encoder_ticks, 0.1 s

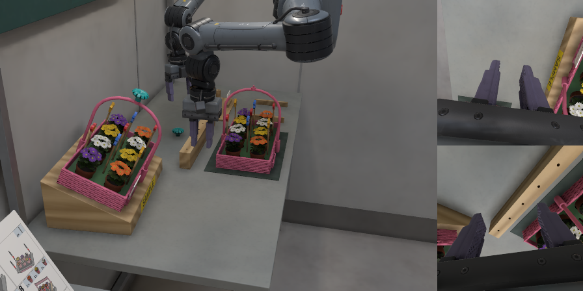R joints 94 15 -119 94 -60 7 32, 446 -51 214, -8 6 -100, -68 -73 0, 75. L joints 95 104 -106 133 -82 -9 29, 239 459 282, 0 0 -100, 100 0 0, 30. Torso joints 632. Base. Camera -35 1593 834, 18 -88 -43, -98 -21 3
3112,2215,699,3114,1371,2124,2407,75,3125,3234,837,3563,1115,1947,2373,30,632,0,0,2048

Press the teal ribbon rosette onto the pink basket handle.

3082,2236,697,3100,1379,2087,2470,75,3125,3234,837,3563,1114,1947,2373,30,632,0,0,2048
